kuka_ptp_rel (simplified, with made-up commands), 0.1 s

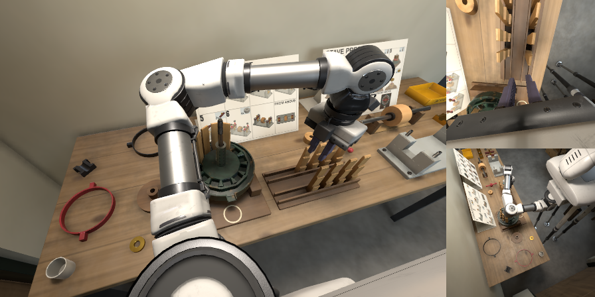R joints -5 102 75 115 73 97 -42, 484 -345 1031, -1 -1 -100, -94 -33 1, 22. Torso joints 630. Base. Camera 245 -20 1417, 63 -17 -76, -26 -96 0

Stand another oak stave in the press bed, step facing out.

PTP_REL {A1 1.40, A2 -0.57, A3 0.57, A4 -0.25, A5 0.76, A6 -0.22, A7 3.68}
